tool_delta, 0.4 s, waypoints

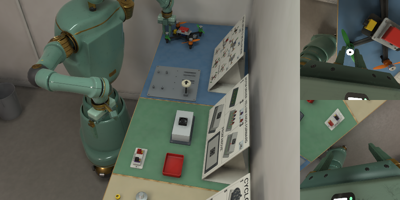R -224 939 857, 0 100 0, -60 0 -80, 110. L 64 1077 1799, 0 100 0, 96 0 -29, 27. Base. Camera 2006, -3 68 73, 100 4 0

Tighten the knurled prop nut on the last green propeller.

R500500500 L500500499500500500491 B500500500
